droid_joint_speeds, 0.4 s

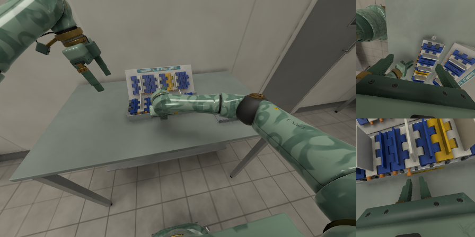R joints 84 13 -90 82 68 -86 100, 622 -25 905, 57 2 -82, 2 -100 -1, 19. L joints 105 22 -70 53 140 -133 -7, 617 175 1128, 0 -21 -98, 100 0 0, 110. Torso joints 307. Base. Head -11 46. Camera 157 -16 1344, 68 -14 -72, -20 -98 0

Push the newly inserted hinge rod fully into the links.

[0.00, -0.06, 0.04, -0.22, 0.00, 0.12, -0.19, 0.82, 0.00, 0.00, 0.00, 0.00, 0.00, 0.00, 0.00, 0.00, 0.000, 0.000, 0.000, 0.000, 0.00, 0.00]
